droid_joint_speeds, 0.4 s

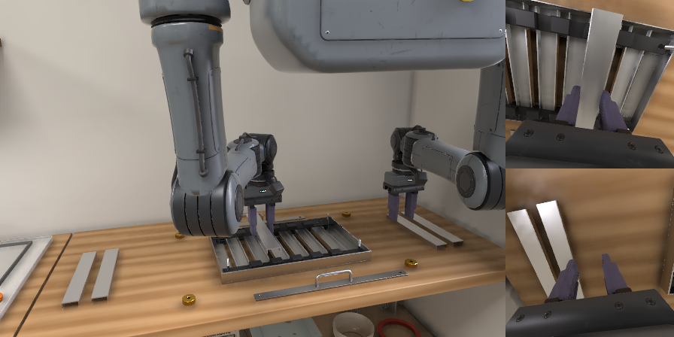R joints -7 -1 11 103 0 -95 -15, 383 -317 62, 0 0 -100, -5 100 0, 40. L joints -4 -1 -21 100 -18 -96 40, 374 82 70, 0 0 -100, -4 100 0, 33. Torso joints 728. Base. Camera -473 260 458, 95 -18 -26, -19 -98 -3

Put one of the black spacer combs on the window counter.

[-0.22, 0.12, -0.65, 0.25, 0.13, -0.03, 0.54, 0.57, -0.23, -0.04, 0.65, 0.25, -0.12, -0.01, -0.54, 0.75, 0.000, 0.000, 0.000, 0.000]
